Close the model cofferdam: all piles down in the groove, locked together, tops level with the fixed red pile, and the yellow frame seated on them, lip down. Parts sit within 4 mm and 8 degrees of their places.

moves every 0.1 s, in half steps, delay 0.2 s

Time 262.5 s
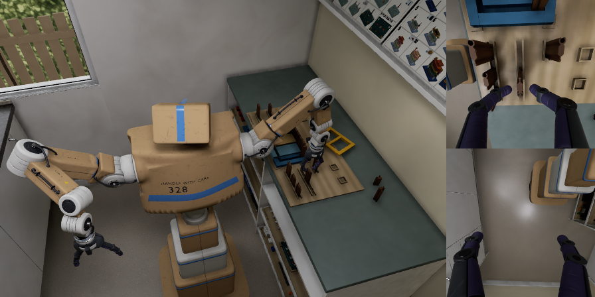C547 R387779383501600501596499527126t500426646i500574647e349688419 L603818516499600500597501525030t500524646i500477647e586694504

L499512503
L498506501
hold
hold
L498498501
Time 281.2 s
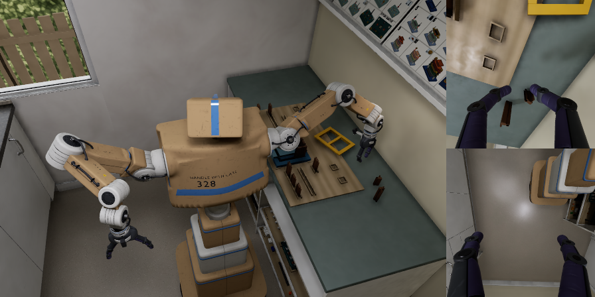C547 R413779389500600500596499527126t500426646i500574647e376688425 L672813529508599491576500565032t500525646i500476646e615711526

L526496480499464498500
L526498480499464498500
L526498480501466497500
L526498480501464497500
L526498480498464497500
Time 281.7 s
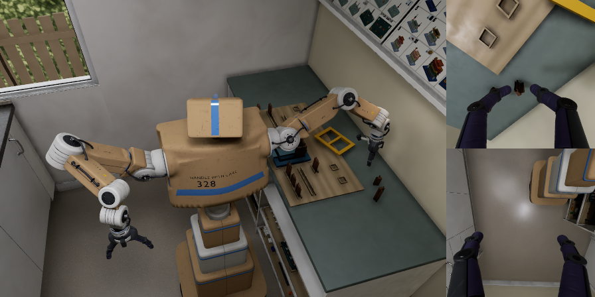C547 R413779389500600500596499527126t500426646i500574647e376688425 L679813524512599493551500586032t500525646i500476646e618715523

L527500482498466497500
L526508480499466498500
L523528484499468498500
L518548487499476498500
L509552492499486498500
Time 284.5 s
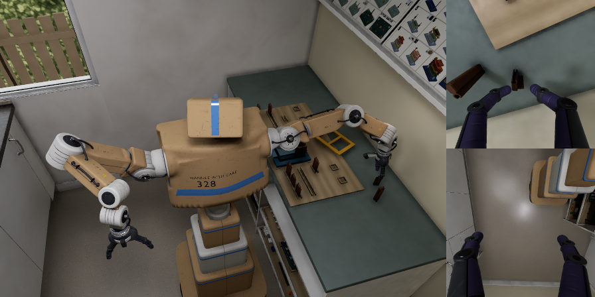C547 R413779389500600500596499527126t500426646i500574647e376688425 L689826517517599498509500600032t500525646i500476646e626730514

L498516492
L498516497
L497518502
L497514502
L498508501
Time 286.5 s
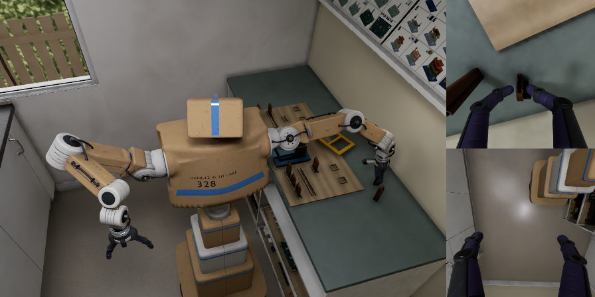C547 R413779389500600500596499527126t500426646i500574647e376688425 L690834514517598498510500599020t500517646i500481646e627734512

Lt500496500i500504500
Lt500495500i500504500
Li500505500
Lt500499500i500501500
Lt500494497i500511496
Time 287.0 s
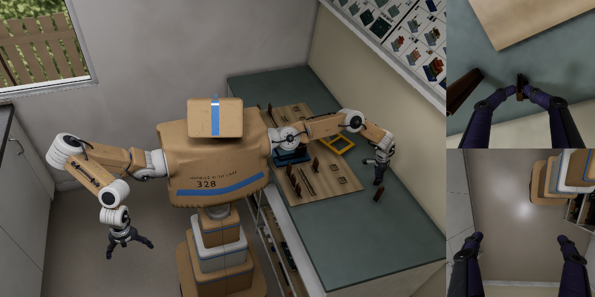C547 R413779389500600500596499527126t500426646i500574647e376688425 L690834514517598498510500599008t500511646i500486647e627734512

Lt500486493i500522489
Lt500480489i500530483
hold
Lt500480489i500529484
L497496502
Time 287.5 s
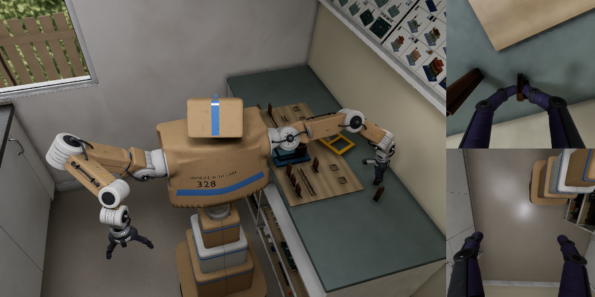C547 R413779389500600500596499527126t500426646i500574647e376688425 L690834514517598498510500599004t500509645i500488646e627734512

hold
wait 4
L498478501
L498454501
L495432503
L492420502
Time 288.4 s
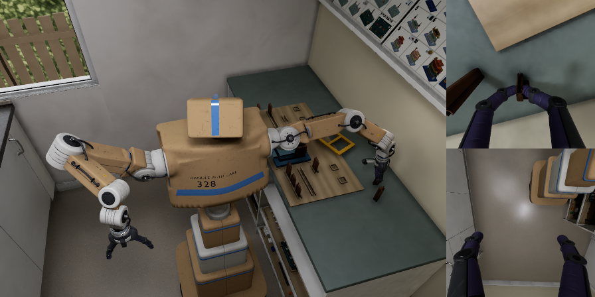C547 R413779389500600500596499527126t500426646i500574647e376688425 L690832514517598498510500599004t500509645i500488646e627734512

L483414503
L473418502
L463422503
L456424508
L460440507
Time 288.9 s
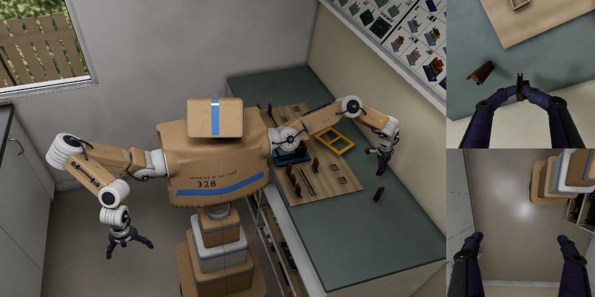C547 R413779389500600500596500527126t500426646i500574647e376688425 L686811515518598498510500599003t500509645i500489646e620717520

L471458506
L485478502
L494492501
hold
hold
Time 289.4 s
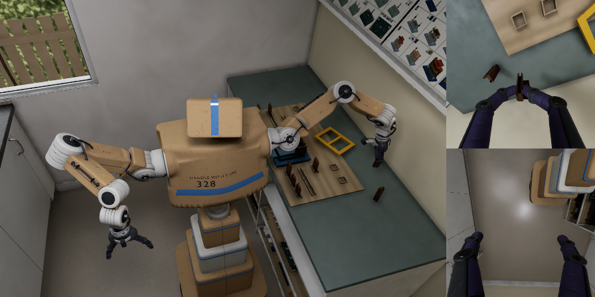C547 R413779389500600500596499527126t500426646i500574647e376688425 L679800515518598498510500599003t500509645i500489646e615709524

hold
B496498500
B488493500
B479487500
B470482501
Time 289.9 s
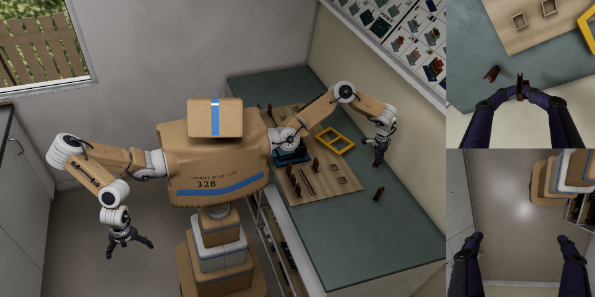C547 R413779389500600501596499527126t500426646i500574647e375688426 L679800516517599498510500599003t500509645i500489646e615709525

B462477501
B457473500
B451470500
B447468501
B444466501
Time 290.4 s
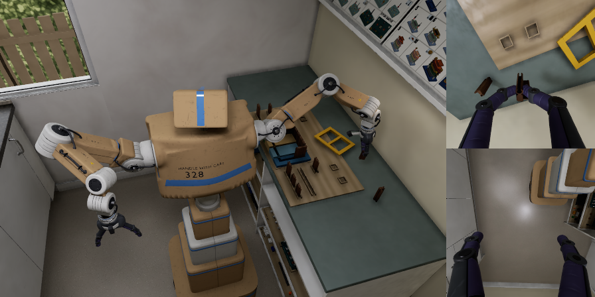C547 R398779403500600500596499527126t500426646i500574647e360688440 L664800530517598498510500600003t500509645i500489646e600709539

B442464501
B442464501
B445466501
B446467501
B452471501
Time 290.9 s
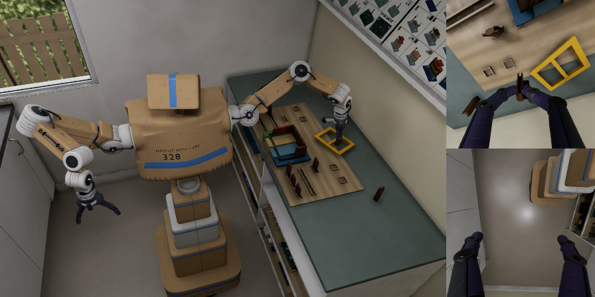C547 R373779427501600500596499527126t500426646i500574647e336688462 L639800555517598498510501600003t500509645i500489646e575709563

B458474501
B466479500
B472483500
B481488500
B490494500
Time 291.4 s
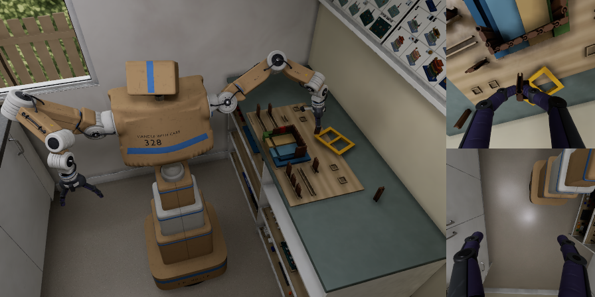C547 R353779446501600500596499528126t500426646i500574647e316688482 L618800575517598498509501600003t500509645i500489646e554709582

hold
hold
hold
hold
hold
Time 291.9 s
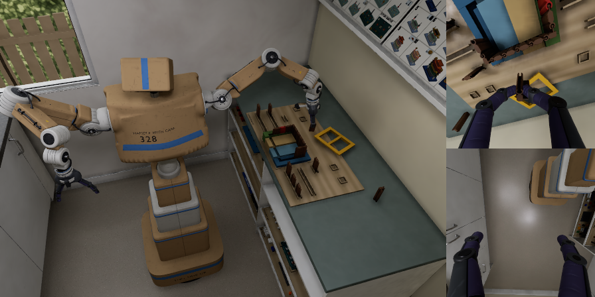C547 R349779450500600500596499528126t500426646i500574647e311688486 L614800578517598498509500600003t500509645i500489646e550709587

L491496505500508500500
L486496508500518500500
L481496511500526500500
L478498513498532501500
L477498516498536501500
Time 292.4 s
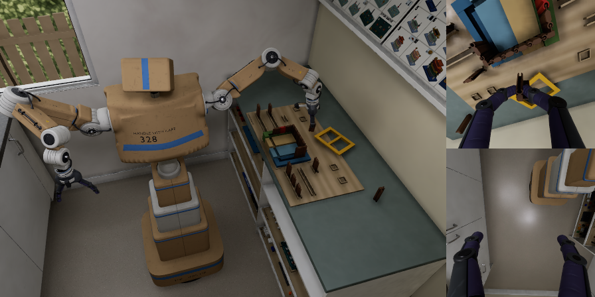C547 R349779450500600500596499528126t500426646i500574647e311688486 L613800579517599497515500599003t500509645i500489646e549709587

L477496516499536498500
L476496514499536498500
L476498514500536500500
L477498516498536501500
L477498516498536501500
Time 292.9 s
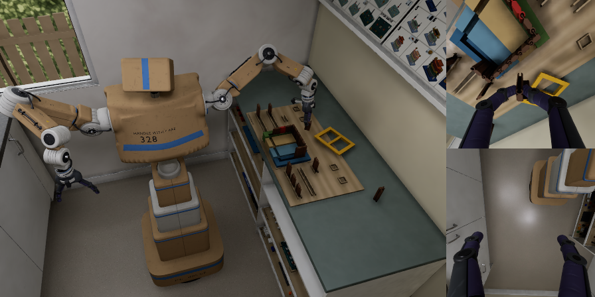C547 R349779450500600500596499528126t500426646i500574647e311688486 L608800582515598491545501589003t500509645i500489646e545706591

L477496516500536500500
L476496514500536500500
L476498514500536500500
L477498516500536500500
L477498516500536500500
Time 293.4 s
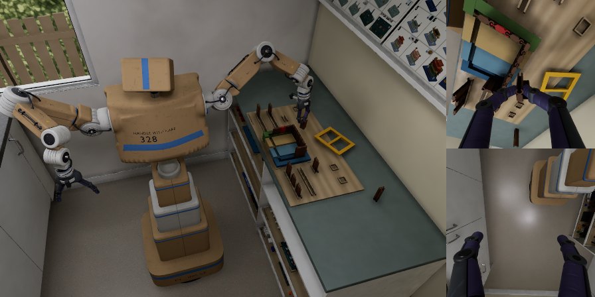C547 R349779450500600500596499528126t500426646i500574647e311688486 L603800585511598487572501569003t500509645i500489646e542704593

L478498513498536501500
L478498513500536500500
L476496514500536500500
L477496516500536500500
L479496515500536500500
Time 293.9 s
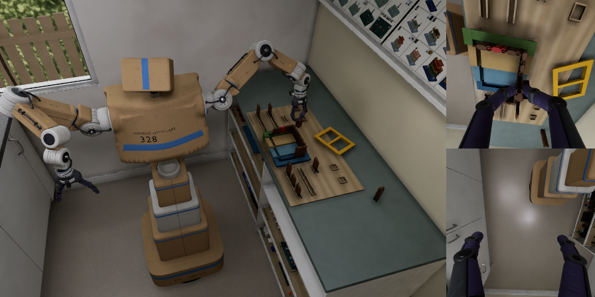C547 R349779450500600500596499528126t500426646i500574647e311688486 L597801588506598483591501542003t500509645i500489646e540702593

L478498513500536500500
L478500513500534500500
L478498513500536500500t500482490i500529483
L477498511499536503500
L476498510501536502500
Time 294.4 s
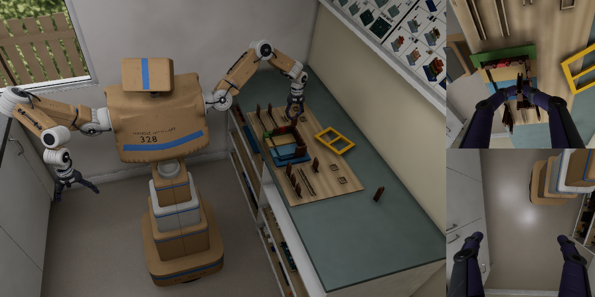C547 R349779450500600500596499528126t500426646i500574647e311688486 L591801592500598483600501507003t500509645i500489646e539699592

L476500507500536500500
L476500507500536500500
L475498505500536500500
L476500503500536500500
L475500501500536500500
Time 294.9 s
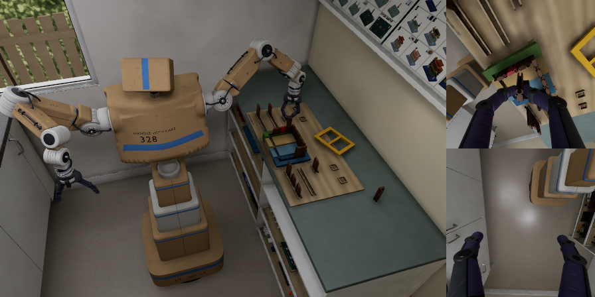C547 R349779450500600500596499528126t500426646i500574647e311688486 L586801593494598484597502477003t500509645i500489646e540698590

L477500500498536501500
L476500498498534501500
L475502496500534500500
L475502496500536500500
L475502494500538500500
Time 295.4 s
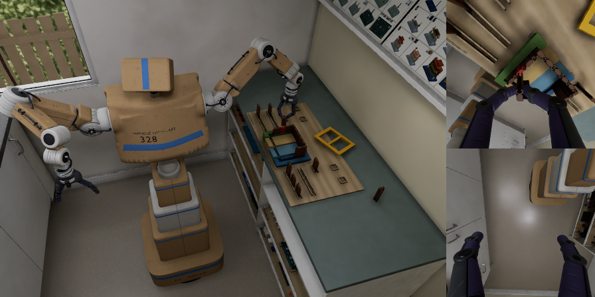C547 R349779450500600500596499528126t500426646i500574647e311688486 L579802593488598486585502447003t500509645i500489646e540695587

L474502492500536500500
L474502492500536500500
L474502495500536500500
L475502494500536500500
L475502494498536501500
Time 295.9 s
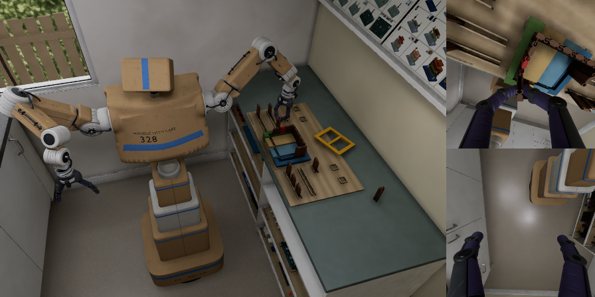C547 R349779450500600500596499528126t500426646i500574647e311688486 L573804591485598491562503422003t500509645i500489645e541692582

L475502494498534501500
L475502494500534500500
L479500496500528500500
L485500497500520500500
L493498500
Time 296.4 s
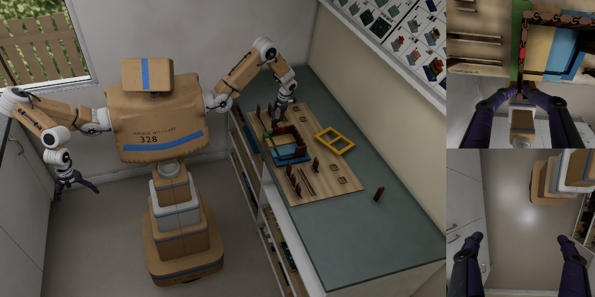C547 R349779450500600500596499528126t500426646i500574647e311688486 L566805589482598496534503406003t500509645i500489645e542690577

hold
hold
L497498502500500500500
hold
hold
hold
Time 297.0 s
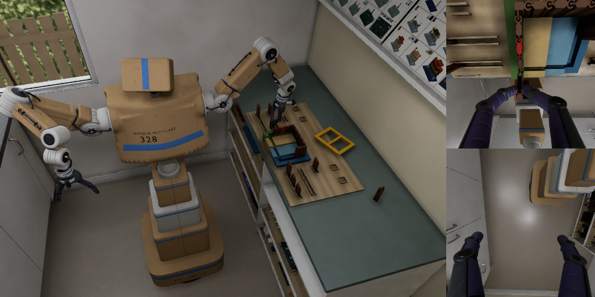C547 R349779450500600500596499528126t500426646i500574647e311688486 L564805589482598498525503403003t500509645i500489645e542689575

hold
hold
L501500502498500501500
L501504502499498503500
L501504502499498503500
L502504503
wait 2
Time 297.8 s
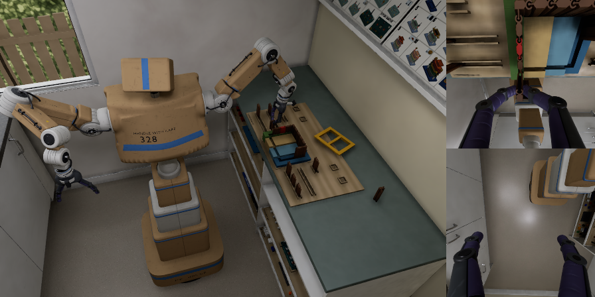C547 R349779450500600500596499528126t500426646i500574647e311688486 L565807589480598497526503404003t500508645i500489645e544691576

hold
hold
hold
L496498500
hold
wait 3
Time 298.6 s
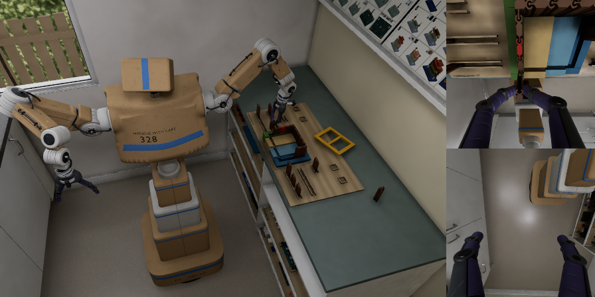C547 R349779450500600500596499528126t500426646i500574647e311688486 L565807589481598497526503404003t500508645i500489645e544691576

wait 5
L501498502
hold
hold
L498500501
hold
L498500501
L498500501
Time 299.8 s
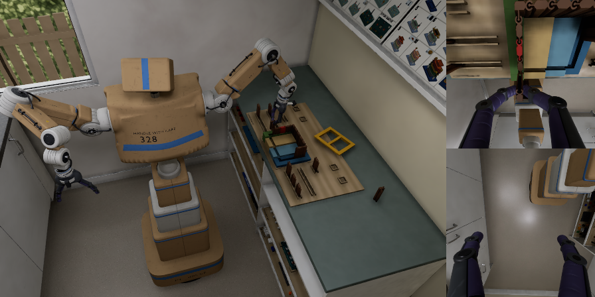C547 R349779450500600500596499528126t500426646i500574647e311688486 L565807589480598497526503404003t500508645i500489645e544691576

L498502501
L498504501
L497506502
L497506502
L498508501
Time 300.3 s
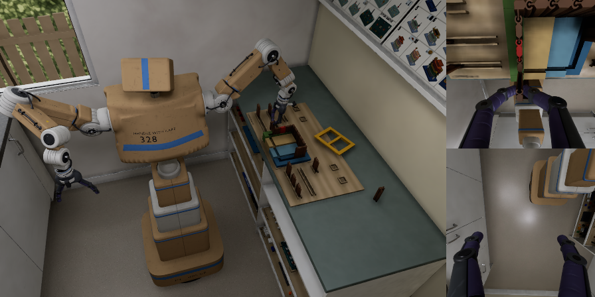C547 R349779450500600500596499528126t500426646i500574647e311688486 L565808589480598497526503404003t500508645i500489645e545692576

L498510501
L498510501
L498508501
L498508501
L498508501
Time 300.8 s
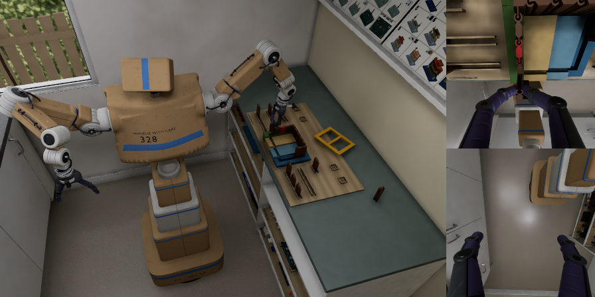C547 R349779450500600500596499528126t500426646i500574647e311688486 L565811589480598497526503404003t500508645i500489645e546694577

L499508503
L499510503
L498510501
L497508502
L497508502
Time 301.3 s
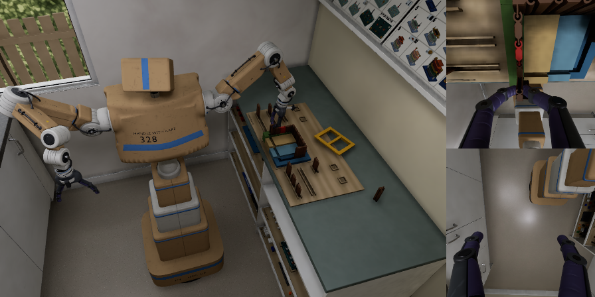C547 R349779450500600500596499528126t500426646i500574647e311688486 L565814589480598497526503404002t500508645i500489645e547697577

L498508501
L497508499
L498510501
L498510501
L498508501
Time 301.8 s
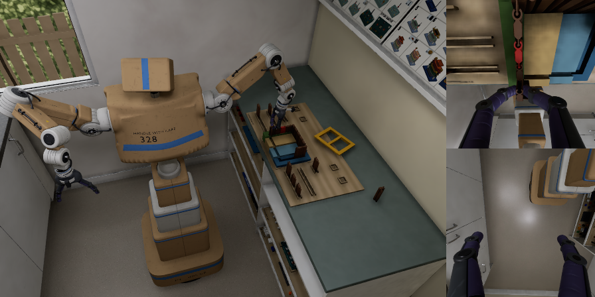C547 R349779450500600500596499528126t500426646i500574647e311688486 L565817589480598497526503404002t500508645i500489645e549699578

L498496501
L498496501
hold
hold
hold
